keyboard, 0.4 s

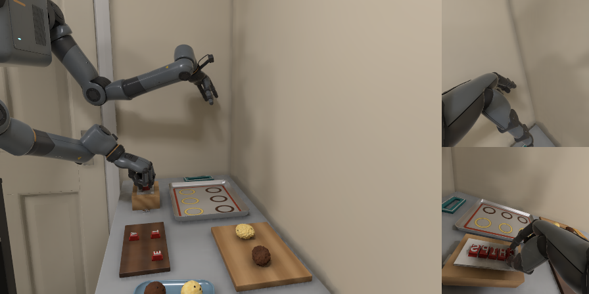R -253 343 1007, 12 96 26, 99 -9 -11, 6, tips 18 30 124, 25 61 125, 6 44 66, -13 42 59. L -35 65 1290, 40 91 12, -6 15 -99, 96, tips 17 13 122, 29 -106 123, 6 -107 125, -18 -107 121. Camera 418, 0 20 98, 100 -1 0

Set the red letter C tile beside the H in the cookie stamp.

R> a2 f1 s3 x6 thumb -2 -1 1
